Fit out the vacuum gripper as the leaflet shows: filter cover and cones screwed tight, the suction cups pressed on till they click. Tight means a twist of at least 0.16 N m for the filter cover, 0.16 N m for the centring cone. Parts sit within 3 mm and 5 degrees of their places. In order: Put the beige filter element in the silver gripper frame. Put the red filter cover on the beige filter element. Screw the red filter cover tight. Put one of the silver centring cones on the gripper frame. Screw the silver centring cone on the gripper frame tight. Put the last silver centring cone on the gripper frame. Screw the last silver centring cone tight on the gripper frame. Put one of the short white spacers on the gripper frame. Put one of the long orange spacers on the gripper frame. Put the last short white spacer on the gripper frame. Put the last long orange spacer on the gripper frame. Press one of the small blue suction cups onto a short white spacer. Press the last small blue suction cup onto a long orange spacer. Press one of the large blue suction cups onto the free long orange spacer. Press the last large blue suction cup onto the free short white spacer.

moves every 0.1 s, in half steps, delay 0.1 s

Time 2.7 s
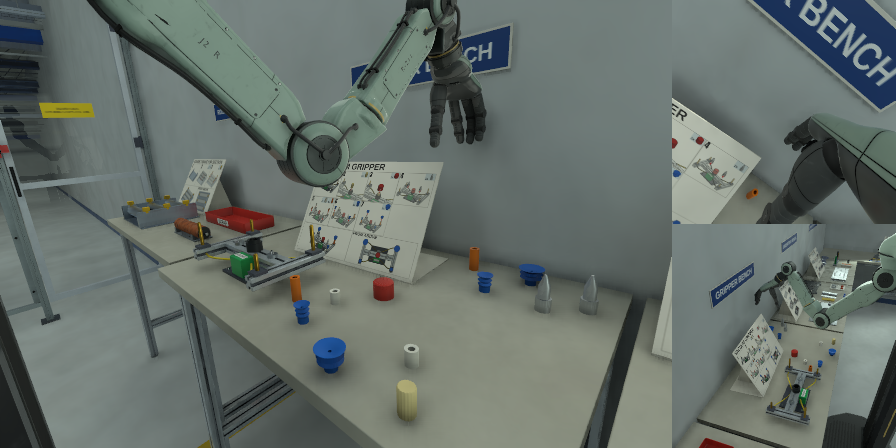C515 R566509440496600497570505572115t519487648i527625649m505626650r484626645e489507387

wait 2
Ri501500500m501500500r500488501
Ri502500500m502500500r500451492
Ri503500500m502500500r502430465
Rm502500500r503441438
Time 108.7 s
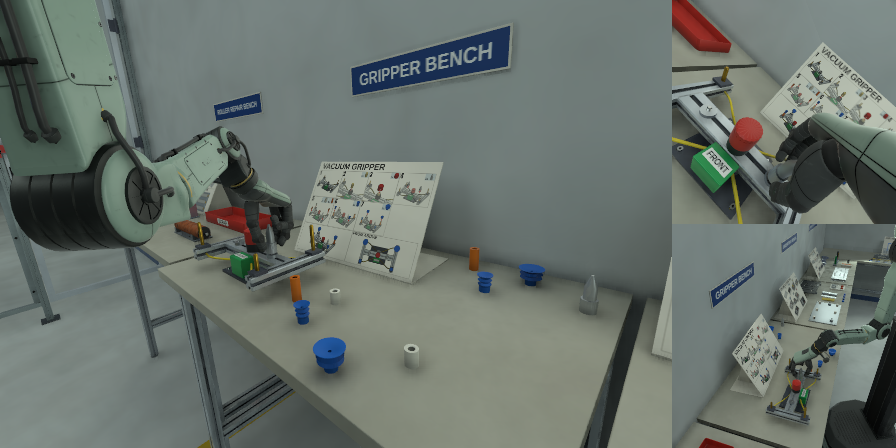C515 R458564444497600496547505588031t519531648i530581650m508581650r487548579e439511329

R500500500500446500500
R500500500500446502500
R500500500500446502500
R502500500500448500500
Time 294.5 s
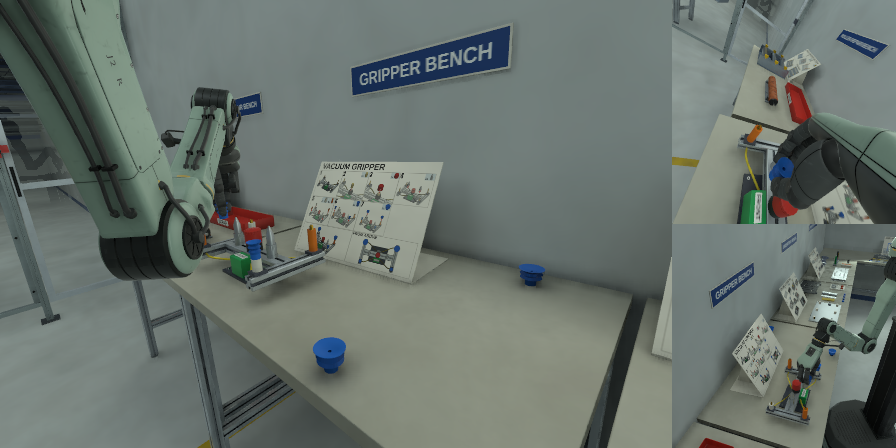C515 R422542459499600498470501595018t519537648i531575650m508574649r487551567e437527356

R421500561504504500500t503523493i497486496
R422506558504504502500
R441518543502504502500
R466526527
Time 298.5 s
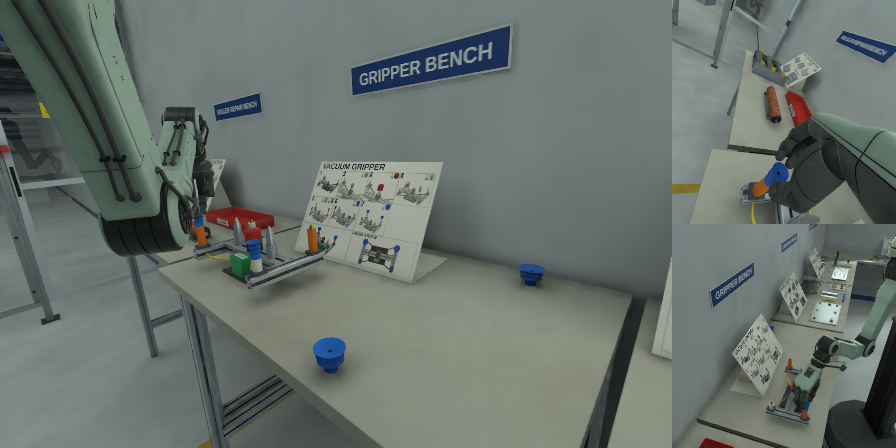C515 R404541473494600501474498597043t519526649i531587650m508588650r487550572e431524365

R576454472498510500500t500489500i500510500m500510500r500499506
R592482466498510498500t500489500i500510500m500509500r500499505
R599502462498510498500t500493500
R601512462498512498500
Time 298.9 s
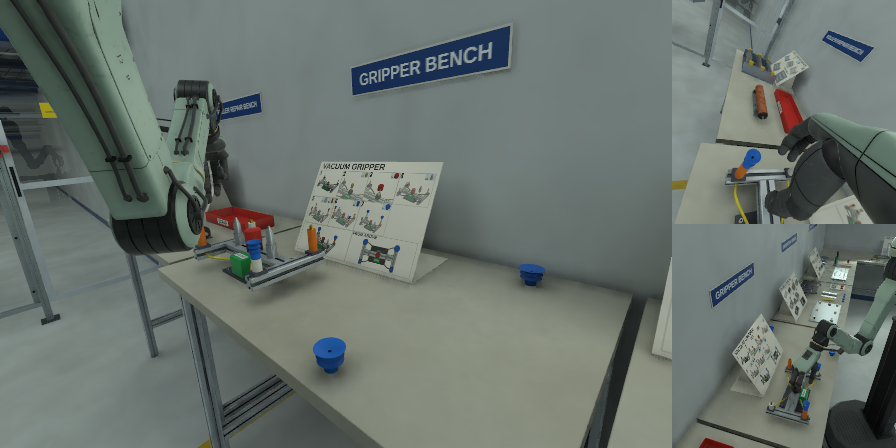C515 R421535467494600501481498598066t519514649i531598650m508598650r487549579e437526361

R601516462496512498500r500500501
R599516462496512498500
R599516462498512498500
R597516460498512498500
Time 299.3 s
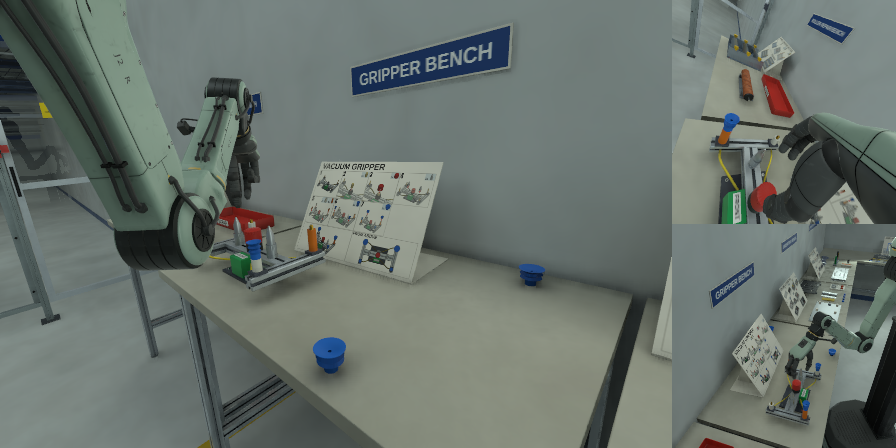C515 R443538458495600500490500599069t519512649i531600650m508600650r487549580e443528353

R597516460498512498500
R597518458498512498500
R597518460498512498500
R595516462498512498500
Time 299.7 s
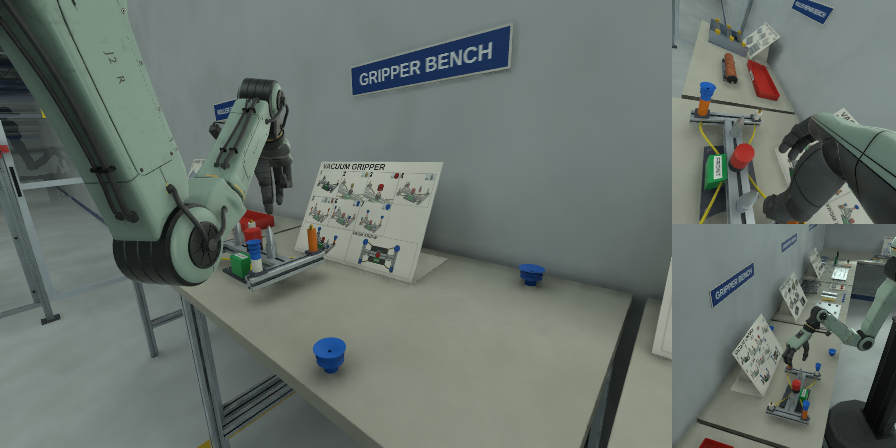C515 R465541448495600499499501600069t519512649i531600650m508600650r487549580e447530346

R595518462498512498500
R595522458498512498500
R590520453498512498500
R586518447498512498500
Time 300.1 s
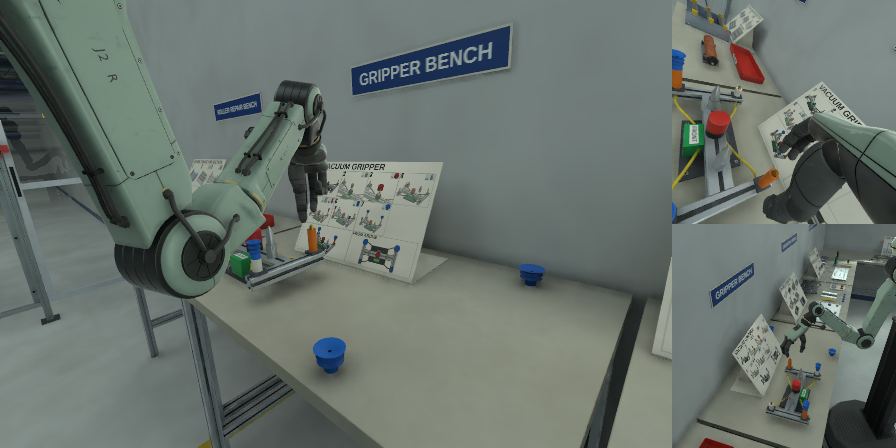C515 R486546439495600499508501600069t519512649i531600650m508600650r487549580e450530341

R581518439498514498500
R575518432498514498500
R562518423498512498500
R549518414498512496500
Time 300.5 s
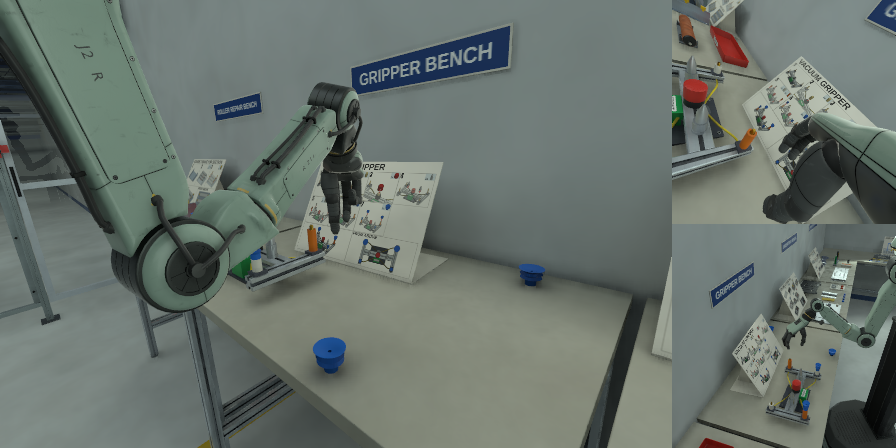C515 R504550424495600499518502598069t519512649i531600650m508600650r487549580e450531335

R532520405496512496500
R514520399496512498500
R493514394498510498500
R479508395498508498500
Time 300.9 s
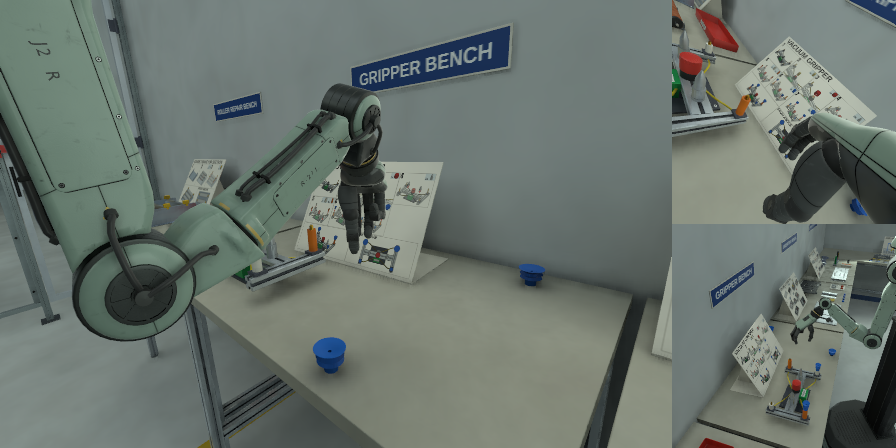C515 R510554402496600498526503596069t519512649i531600650m508600650r487549580e440533324

R468508398496508498500
R460510401496508500500
R458514403496506500500
R460520405496506500500
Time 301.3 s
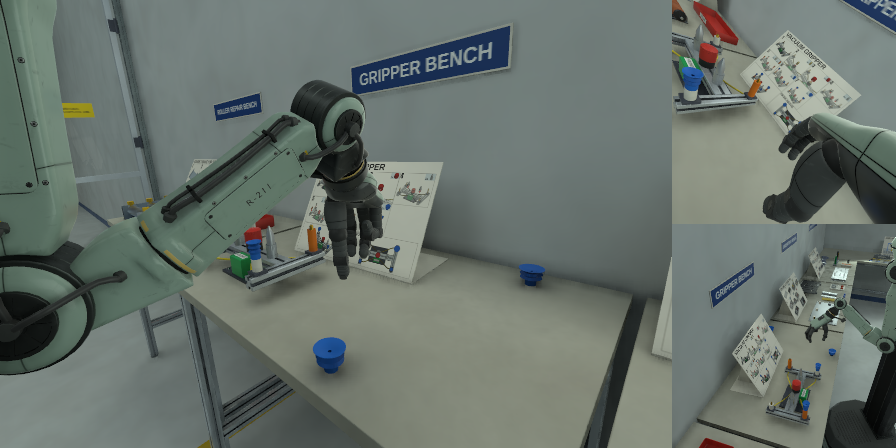C515 R503556380497600498532503595069t519512649i531600650m508600650r487549580e421531317

R465536411496506500500
R470550422496504500500
R477560444496504500500
R487564467
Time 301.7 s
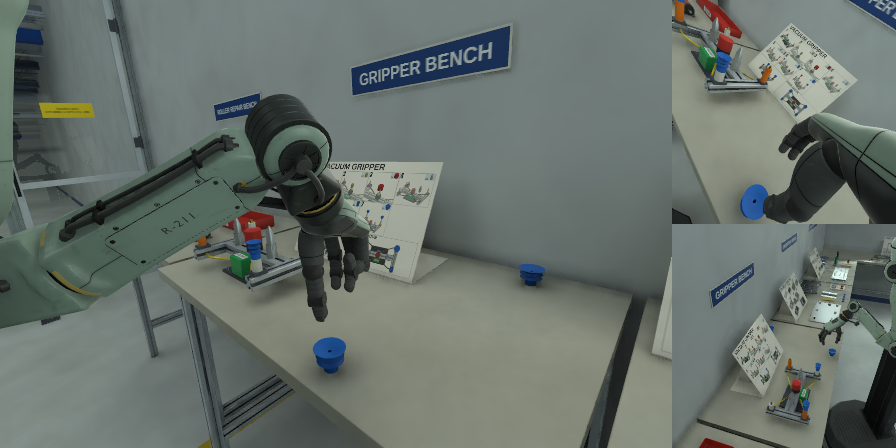C515 R496564361497600497536504593069t519512649i531600650m508600650r487549580e403526320

R495542484
R498514494
hold
hold
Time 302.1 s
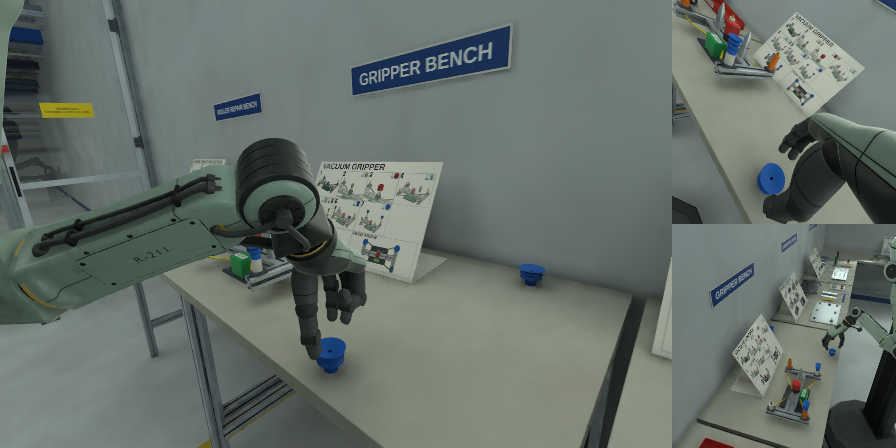C515 R494572358497600496537505593069t519512649i531600650m508600650r487549580e401525321

hold
hold
R502522500
R502544500
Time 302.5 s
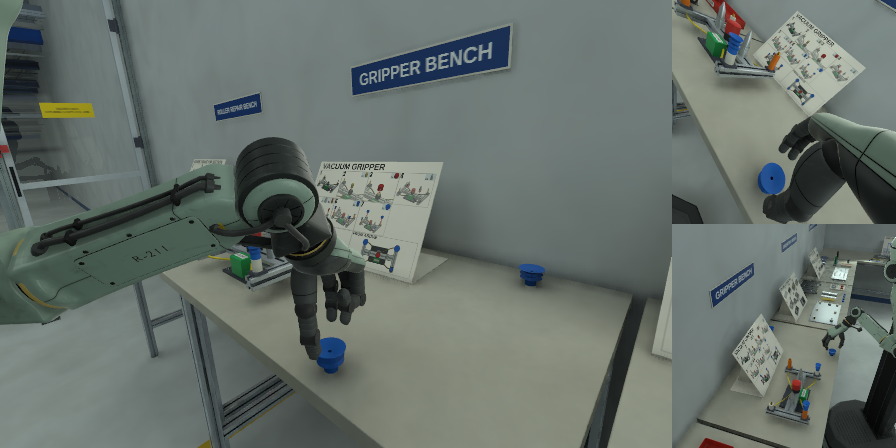C515 R495573358497600496537505593069t519512649i531600650m508600650r487549580e401525321

R500546500
R500538500
R500522500
hold
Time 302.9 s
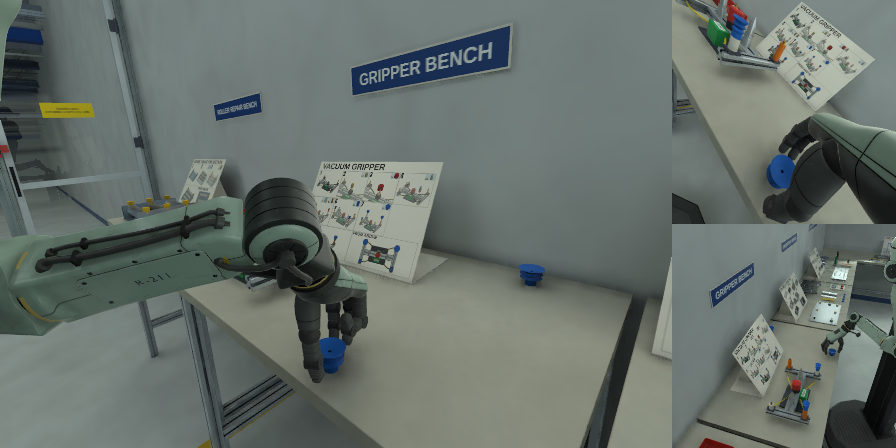C515 R495582358496600496537505593069t519512649i531600650m508600650r487549580e400525321

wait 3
Rt500504500i500496500m500497500
Rt500508500i500493500m500493500
Rt500510500i500490500m500490500
Rt500511500i500489500m500489500
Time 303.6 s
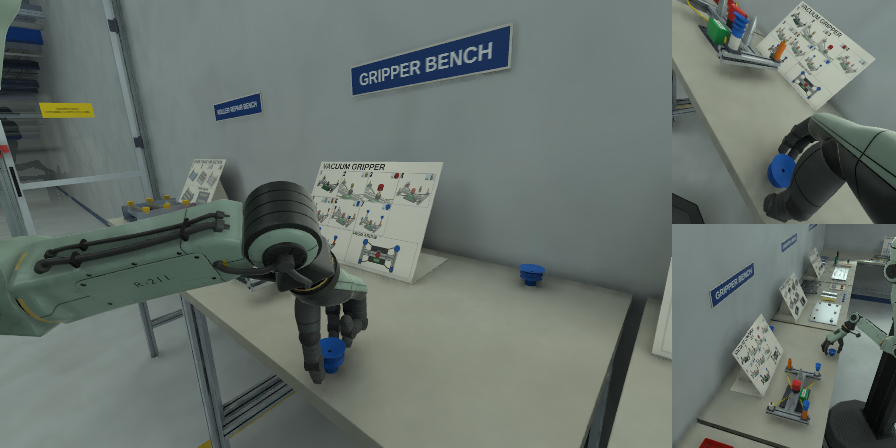C515 R495582358497600496537505593059t519517649i531595650m508595650r487549580e400525321

Rt500510500i500489500m500489500
Rt500509500i500495500m500495500
Rt500502500i500495500m500495500
Rt501503499i499497499m500498499r500500499
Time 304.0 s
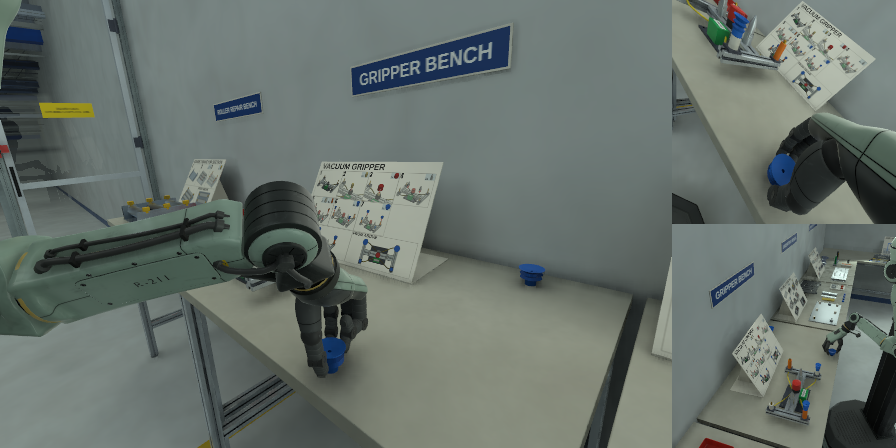C515 R495582358497600496537505593040t519526649i531585650m508585650r487549580e400525321

Rt501512497i499493498m500493497r500500497
Rt502523494i498490497m500490496r500500496
R500488502t502524494i499489498m500490497
R500468502t502525494i499487498m500488497r500500497
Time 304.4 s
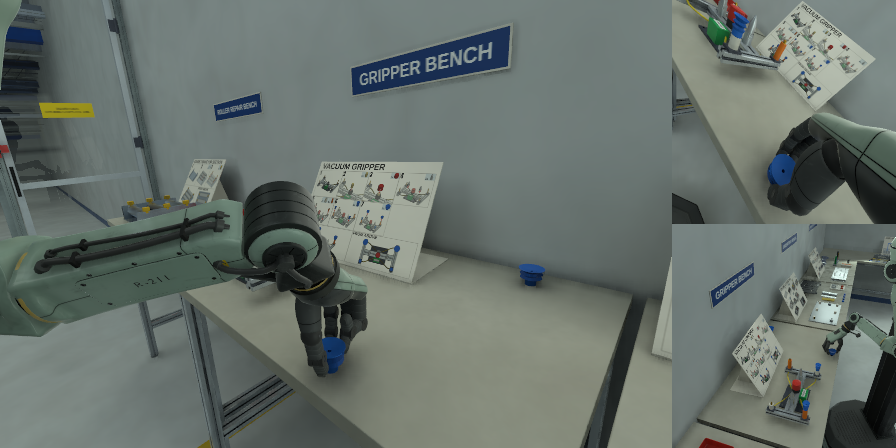C515 R494581358497600496537505593037t519527648i531583649m508583649r487549576e400525321

R500452502t502524494i499487497r500500497
R500444500r500500497
R500454500r500501497
R500480500500500500500r500501497
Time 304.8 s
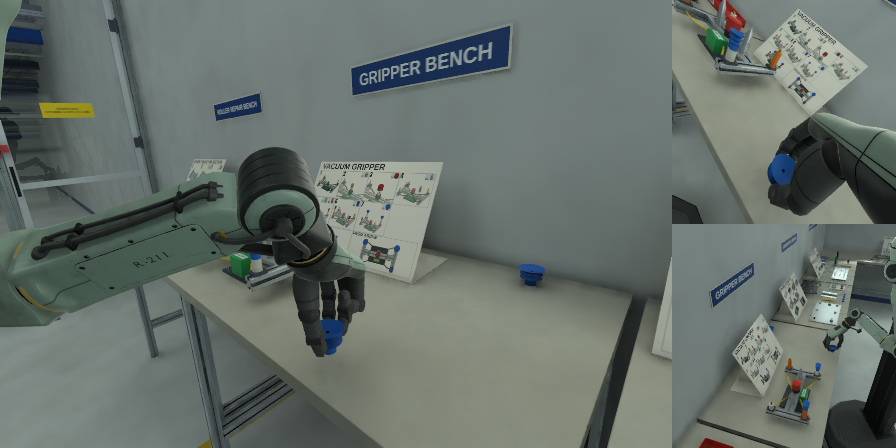C515 R495571358497600496537505593036t519528648i531583650m508583650r487549573e401525321

hold
Rr500501497
hold
R502486504
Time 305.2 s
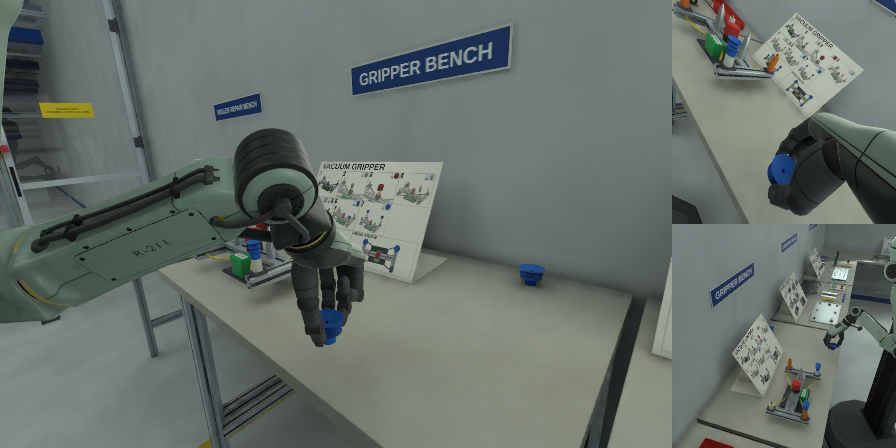C515 R495570358497600496537505593036t519528648i531583650m508583650r487550569e401525321

R507464511r500501498
R514452529
R524452552
R530460570500498500500
